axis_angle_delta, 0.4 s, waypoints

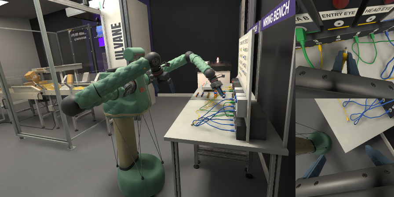R 521 -450 1164, 13 40 -91, 95 -30 0, 110. L 832 98 1003, 49 -22 -84, -41 -91 1, 13. Base. Camera 859 -1398 1374, -42 87 -24, 91 41 -10

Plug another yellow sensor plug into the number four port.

right position: 0.0 0.1 0.1
left position: 1.8 -0.3 -8.5; rotation: -0.02 -0.16 0.99 24.2; gripper: 0.0
base: 0.0 0.0 0.0
